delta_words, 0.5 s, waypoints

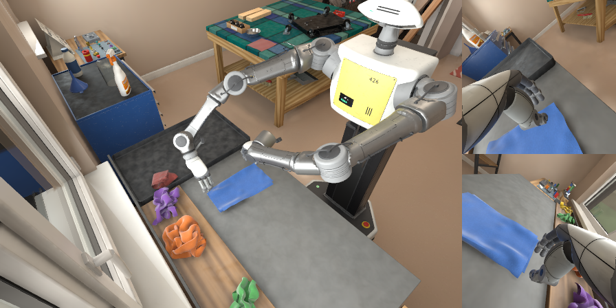R -186 982 769, 3 100 -5, 55 -6 -84, 39, tips 14 23 134, 25 79 136, 7 78 136, -11 79 132. L 43 989 916, 2 100 -3, 56 -3 -83, 28, tips 15 -29 134, 25 -73 136, 6 -73 135, -12 -73 131. Base. Camera 1061, -5 72 70, 100 7 0

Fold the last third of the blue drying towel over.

R right 21 down 8 away 14 close 21t501511498i499494498m500495499r500495500 L left 2 down 11 away 3 tipaway 0 open 2t500501501i500500500 B500500500
